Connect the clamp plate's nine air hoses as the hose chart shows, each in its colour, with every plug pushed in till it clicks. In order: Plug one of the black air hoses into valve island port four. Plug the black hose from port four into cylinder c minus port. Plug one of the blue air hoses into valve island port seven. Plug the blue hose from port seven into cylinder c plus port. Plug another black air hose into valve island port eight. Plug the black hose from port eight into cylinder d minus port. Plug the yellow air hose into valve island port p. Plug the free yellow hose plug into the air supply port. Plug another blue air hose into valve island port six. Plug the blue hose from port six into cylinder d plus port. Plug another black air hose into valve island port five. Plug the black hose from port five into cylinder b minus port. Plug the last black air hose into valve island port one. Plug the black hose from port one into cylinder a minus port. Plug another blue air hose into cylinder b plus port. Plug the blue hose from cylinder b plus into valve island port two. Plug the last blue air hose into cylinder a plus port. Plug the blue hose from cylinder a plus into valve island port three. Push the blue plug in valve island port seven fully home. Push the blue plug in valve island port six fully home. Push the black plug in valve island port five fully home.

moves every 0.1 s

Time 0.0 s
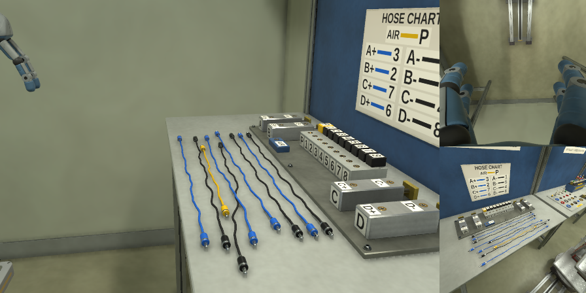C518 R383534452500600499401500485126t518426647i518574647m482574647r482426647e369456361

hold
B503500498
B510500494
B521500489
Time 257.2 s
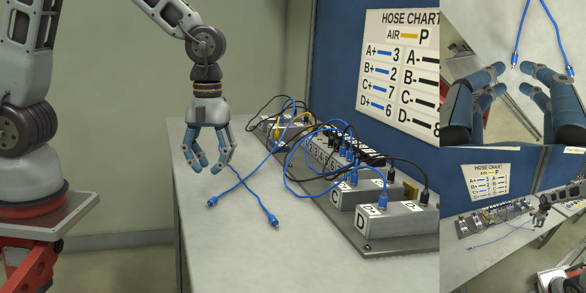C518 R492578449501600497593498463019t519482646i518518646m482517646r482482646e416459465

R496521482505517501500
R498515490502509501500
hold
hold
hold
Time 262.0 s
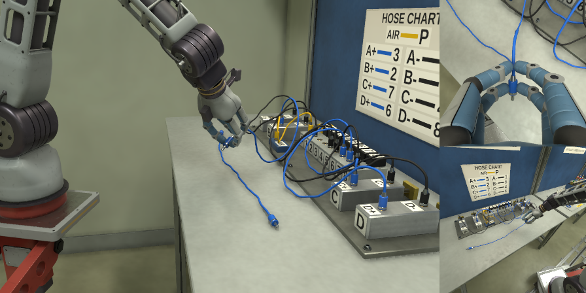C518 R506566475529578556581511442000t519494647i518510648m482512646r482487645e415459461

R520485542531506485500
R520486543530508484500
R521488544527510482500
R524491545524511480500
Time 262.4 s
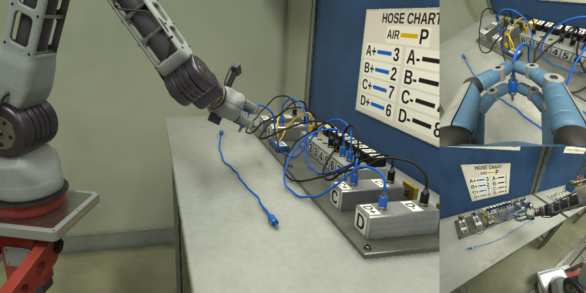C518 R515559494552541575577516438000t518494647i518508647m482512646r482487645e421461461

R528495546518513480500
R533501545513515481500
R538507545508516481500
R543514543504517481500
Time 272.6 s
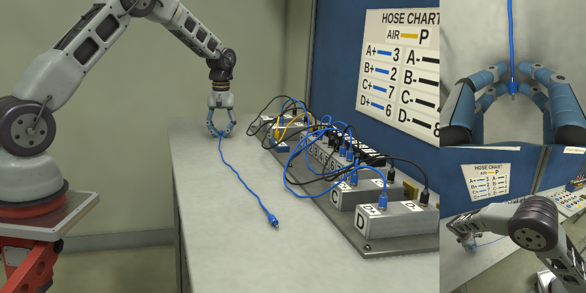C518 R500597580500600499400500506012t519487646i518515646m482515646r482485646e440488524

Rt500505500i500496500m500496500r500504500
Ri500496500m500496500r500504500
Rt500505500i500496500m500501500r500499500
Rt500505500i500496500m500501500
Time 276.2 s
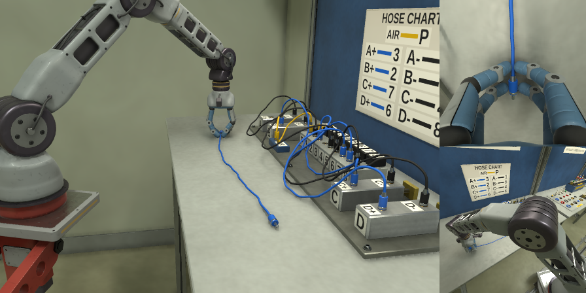C518 R500597580500600498400501506002t519492647i518510647m482515646r482485646e440488524

Rt500506499i500494499
Rt500505498i500493498m500495499r500505499
Rt500510495i500486494m500489496r500512496
Rt500514492i500480490m500483493r500517493
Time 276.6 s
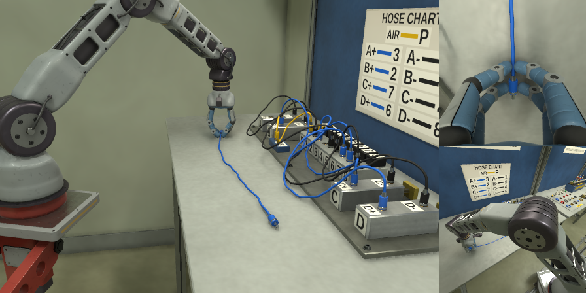C518 R500597580501600498400501506002t519492648i518510647m482514646r482487646e440488524

hold
hold
Rm500485494
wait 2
R500495500
R501485502500499500500
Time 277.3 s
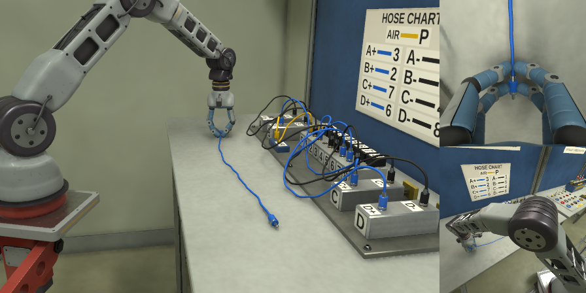C518 R500596580500600498400500506001t519492647i518509647m482513646r482488646e440488524

R502475504497495496500t500515494
R502471505493490491500
R501469507489484486500
R501470508486480482500
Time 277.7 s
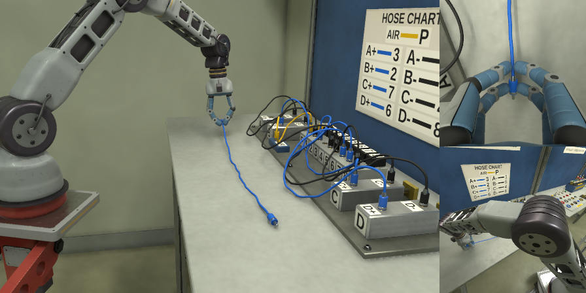C518 R501585582512599490401512492001t519492648i518509647m482513646r482488646e435485525

R502472510484478480500
R503474511482478479500
R505477513481478479500
R506480514480479479500t500514493
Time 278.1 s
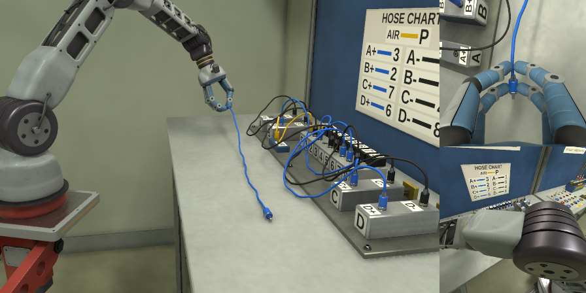C518 R503573586545586477416532456001t519492648i518509647m482513646r482488646e425483530

R508485516480480479500t500512495i500484493m500489496r500512496
R510488518479480479500t500508496i500489496m500494498r500507498
R514493518479481479500
R518496517479481478500t500509496
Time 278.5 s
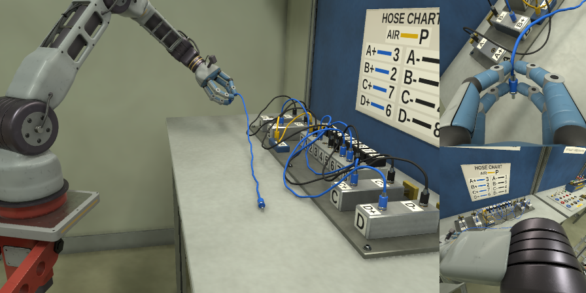C518 R509567593575560472443535425001t519492648i518509647m482513646r482487646e421487537

R522500514478481479500
R525503512477482479500
R529508509477483479500
R533511507477483480500
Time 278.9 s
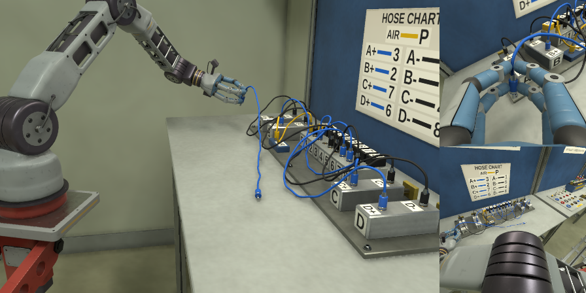C518 R520567599594527480474519405001t519492648i518509647m482513646r482487646e424495544

R540513502479484482500
R544513497482486484500
R542510487490492490500
R534506479496497496500
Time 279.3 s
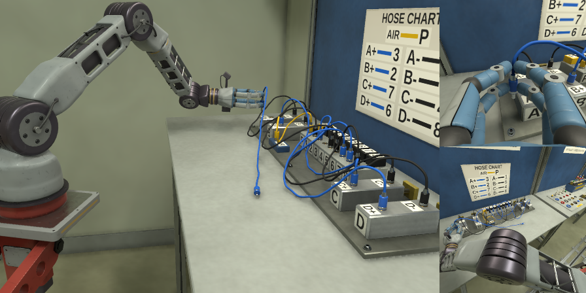C518 R536571598600503494494498400001t519492648i518509647m482513646r482488646e435505545

R523501476
R513501480
R505500488
hold
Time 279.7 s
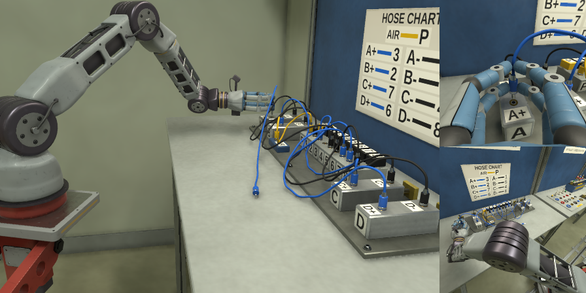C518 R543572591600502495495497400001t518492648i518509647m482513646r482488646e439504541

hold
hold
hold
hold
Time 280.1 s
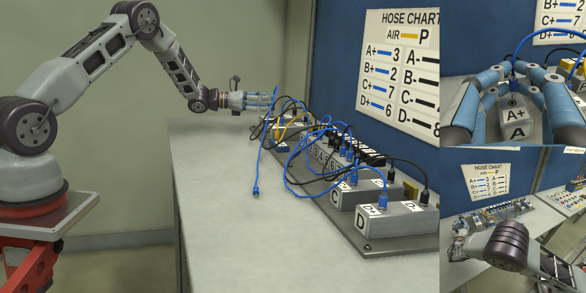C518 R543572590600502495495498400001t518492648i518509647m482513646r482488646e439504541

R499502501501500501500
R498505502502500502500
R498505502
R499505500
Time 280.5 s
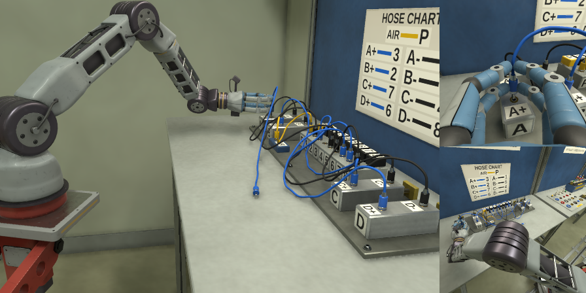C518 R542573591600504495495499400001t518492648i518509647m482513646r482488646e439504541

R501504499
R501504499
R500503500
R500503500
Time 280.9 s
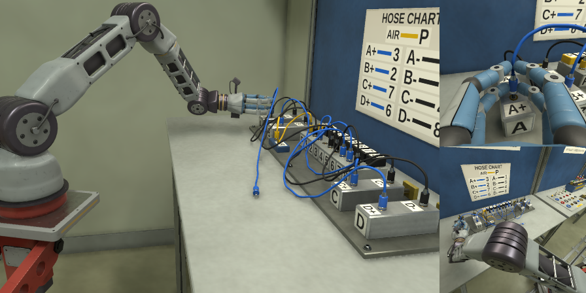C518 R542575591600504495495499400001t518492648i518509647m482513646r482488646e439505542

R500502500
hold
R500501500
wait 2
R500502500
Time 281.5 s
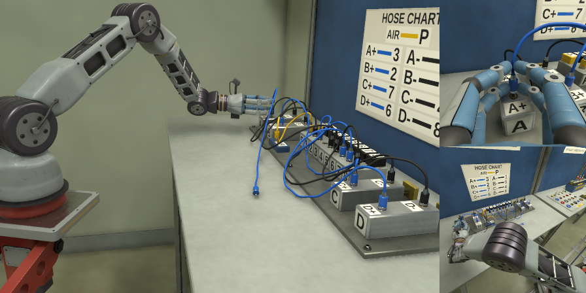C518 R542575591600504495495499400001t519492648i518509647m482513646r482488646e440505542

R500503500
R500505500
R500507500
R500509500
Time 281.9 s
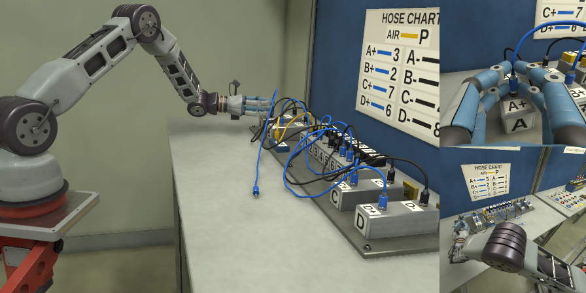C518 R542576591600504495495499400001t519492648i518509647m482513646r482488646e440506542

R500510500
R500511500
R500511500
R501509500
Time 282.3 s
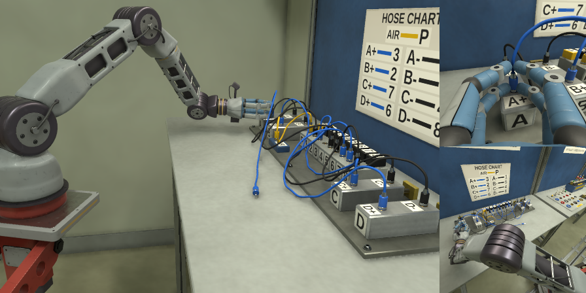C518 R542579591600503495495499400001t519492648i518509647m482513646r482489646e440508543

hold
Rm500493498
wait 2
R501504500t500507497i500491496m500494498r500505498
R501501500t500500498i500498498m500498499r500500499
R501501500t500493499i500506499m500503501r500495501
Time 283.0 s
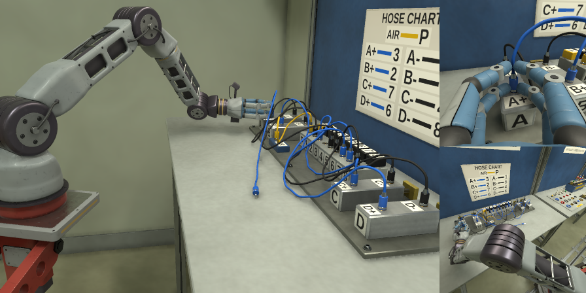C518 R542578591600504495495499400002t519492647i518509647m482513646r482489646e440507543

R498500500t500491499i500509500m500505501r500494501
R485496501t500491500i500509500m500505501r500494501
R469489502r500495500
R456478502t500499500i500502500r500498500
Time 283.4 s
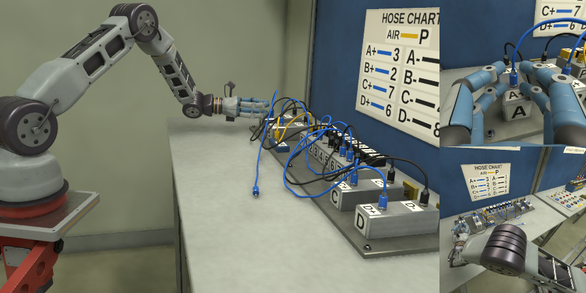C518 R536577591600504495495499400020t519482646i518518646m482518647r482482647e437504543

R451470500501501500500
R455465488506503502500r500501500
R464466473512507504500
R479474458520513506500m500499500
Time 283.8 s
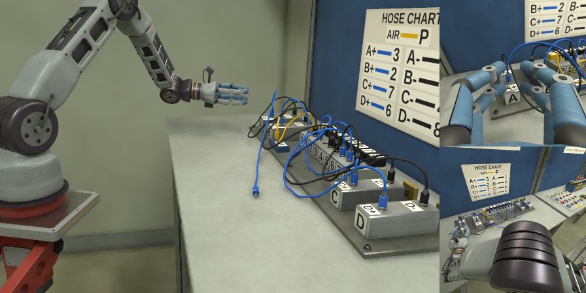C518 R518563586599507492491508401020t519482646i518518647m482518647r482482646e424488538

R492487451526517507500
R500494450529520506500
R502496454529521505500
R503497458529521503500
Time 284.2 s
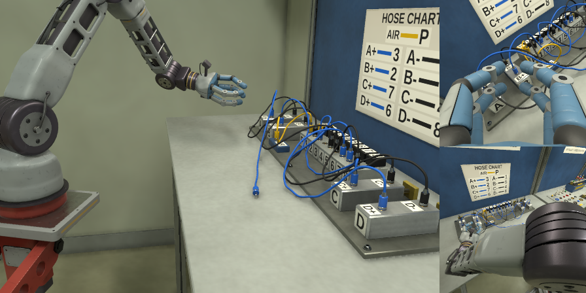C518 R516560566593522473465542416020t519482646i518518647m482518647r482482646e421479527

R503497461528521502500
R502497463528522501500
R502497465528523500500
R502498466527523500500
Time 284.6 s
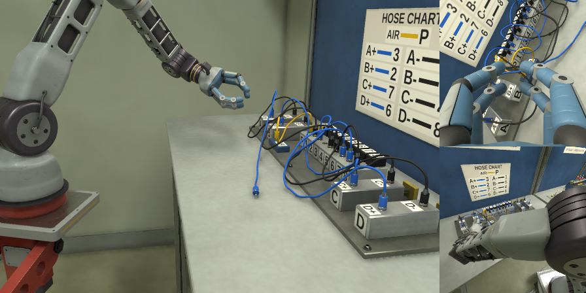C518 R516559549582538458444569455020t519482646i518518647m482517647r482482646e421474519

R503498467526523499500
R503498468525524498500
R503500469525525497500
R502501469525525497500
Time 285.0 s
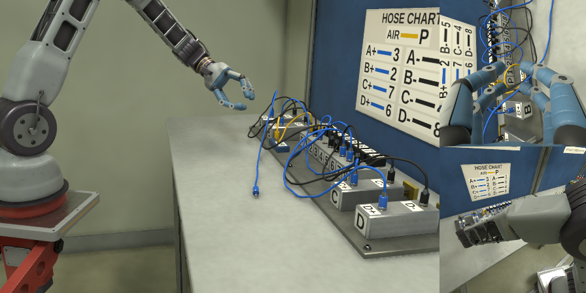C518 R517560535567554449439579504020t519482646i518518647m482517647r482482646e422470512

R502501469524525497500
R502501470523526497500
R503503470522527496500
R503503470521528496500
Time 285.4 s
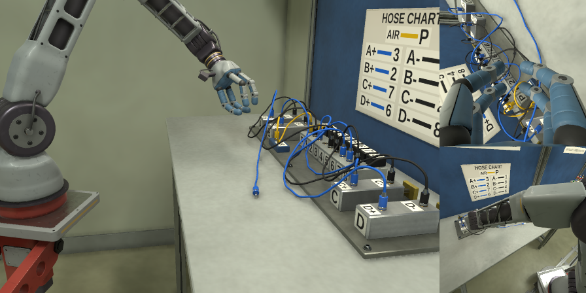C518 R517561522551568448455573551020t519482646i518518647m482517647r482482646e424468504

R503504471520528496500
R502504471520528496500
R502505470519529496500
R502505470518530496500
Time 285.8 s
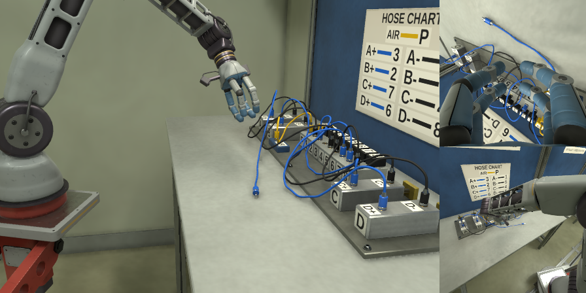C518 R517563510535580452487555582020t519482646i518518647m482517647r482482646e426467497

R503506470517530496500
R502505469517530496500
R502505469516531496500
R502505469516531496500
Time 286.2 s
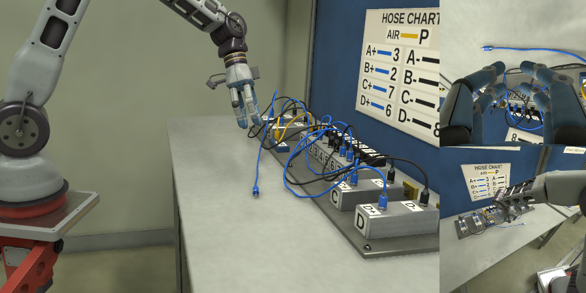C518 R518566498520590461529533590020t519482646i518518647m482517647r482482646e428466489

R503506469515531496500
R502506468514531497500
R502506468513532497500
R502506466513532497500
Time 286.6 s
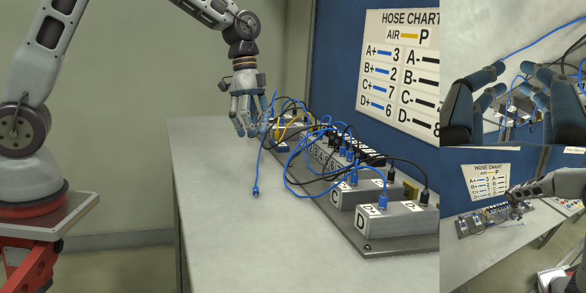C518 R518568485510596473569513571020t519482646i518518647m482517647r482482646e430466482

R502507465513532497500
R501509464512533498500
R501511464512533499500
R502514464511533499500
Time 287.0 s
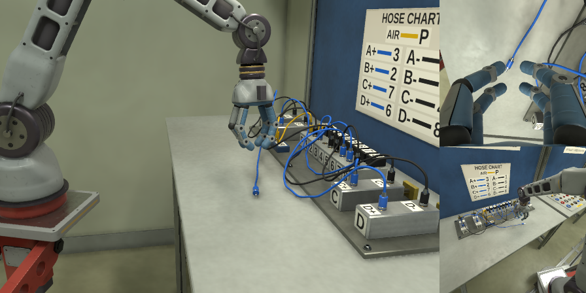C518 R518572471504599488595500532020t519482646i518518647m482517647r482482646e433466473

R502518464510531500500
R501522470508524501500
R501522478505516502500
R500515489502508501500
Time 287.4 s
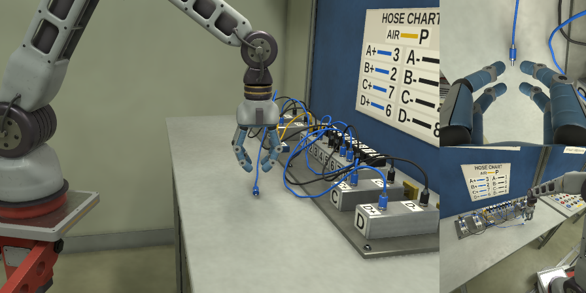C518 R519581458500600499600500497020t519482646i518518647m482517647r482482646e438469465

R500506497
hold
R500500500500500500500
R500501502
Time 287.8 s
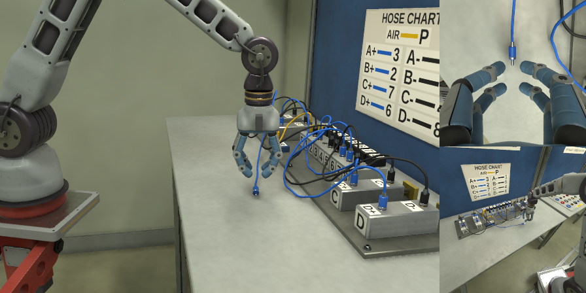C518 R519582458500600500600500494020t519482646i518518647m482517647r482482646e439470465

R501507511
R502515521501501500500
R502522526
R502525525501501500500
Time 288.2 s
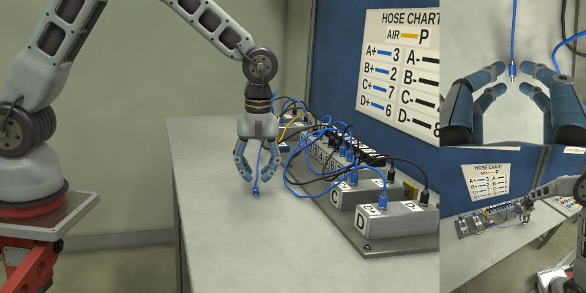C518 R520589466500600500600500493020t519482646i518518647m482517647r482482646e442471468

R501526516501501500500
R500524506
R500515501
hold
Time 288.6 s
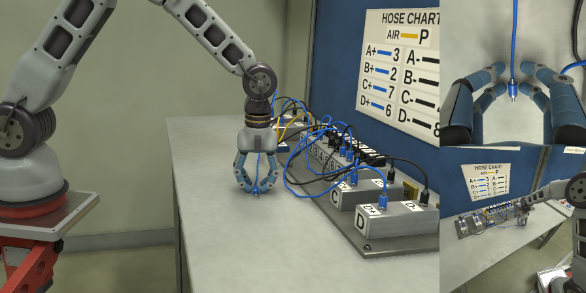C518 R520597469500600501600500492020t519482646i518518647m482517647r482482646e447475469

Rm500501500
Rt500501500i500498500m500499500r500501500
Rt500505500i500495500m500495500r500504500
Ri500495500
Rt500505500i500495500m500495500r500504500
Rt500505500i500495500m500498500r500501500
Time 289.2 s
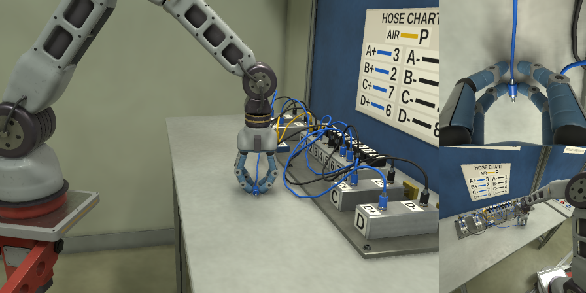C518 R520597469500600501600500492010t519487646i518514647m482514647r482485647e447475469

Rt500505500i500495500m500500499r500499500
Rt500505500i500495500m500500499
Rt500505500i500495500
Rt500505500i500494500
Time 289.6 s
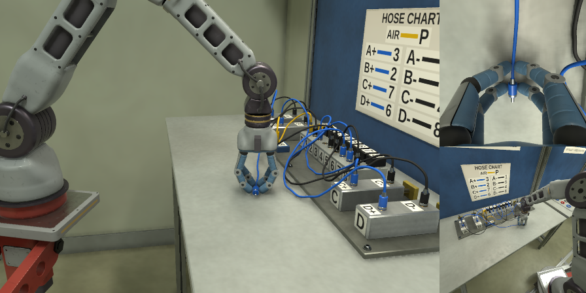C518 R520597469500600501600500492002t519492647i518510647m482514646r482484646e447475469

Rt500506499i500493499m500501500
Rt500503498i500496498m500499500r500502499
Rt500508496i500489495m500492498r500509497
Rt500513494i500483492m500486495r500515495
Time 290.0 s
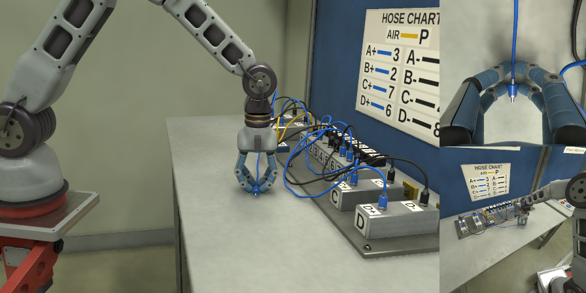C518 R520597469500600501600500492001t519492648i518509648m482514646r482486646e446475469

Rt500515493i500479490m500483493r500517493
hold
Rr500515494
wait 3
R500489502
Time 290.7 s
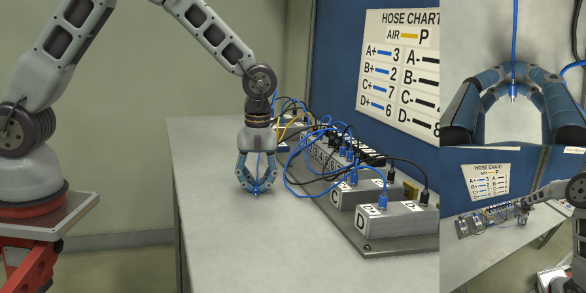C518 R520597469500600501600500492001t519493647i518509648m482512646r482487646e446475469

R500476504500501498500
R499463507501507489500
R498457510503514479500
R497455514506518473500
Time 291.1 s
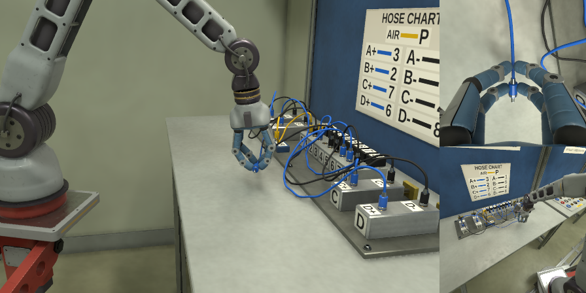C518 R520581473521598503596480479001t519493647i518509648m482512646r482487646e433467470

R497458518508520471500
R497462522511520470500
R497467525513517472500
R498476522512513478500
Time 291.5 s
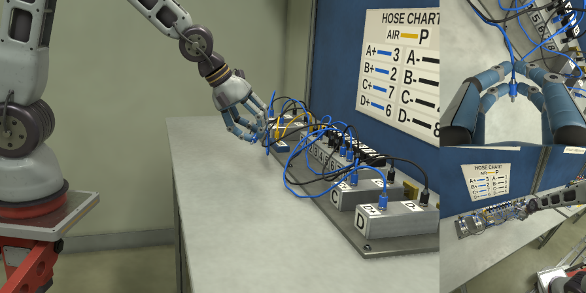C518 R520566482559581506572451450000t519493647i518509648m482512646r482487646e411458472

R499484518511510484500
R500488516510508487500
R501488517510507486500i500480490
R504486524515508483500
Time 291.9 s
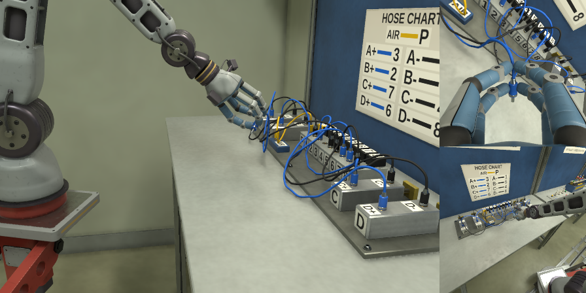C518 R521560489575565509554447435000t519493647i518509648m482512646r482488646e404456473

R508486532521509480500
R514489536524509479500
R520495536526508479500
R527503534527507480500
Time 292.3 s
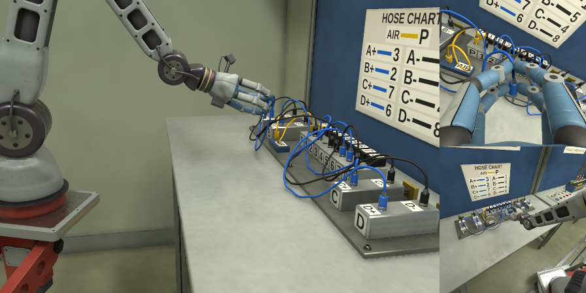C518 R528555504592536516530462413000t519493647i518509647m482512646r482488646e411458477

R533510533527506481500
R540516530527505481500
R544521525525504482500
R545525519518503486500
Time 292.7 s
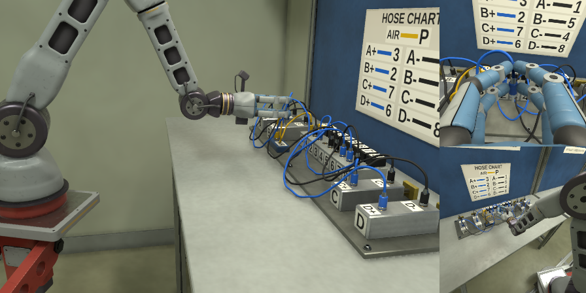C518 R545561515598506517517491402000t519493647i518509647m482512646r482488646e438471489

R544524513510501492500
R537521508504500496500
R529516504
R522511503
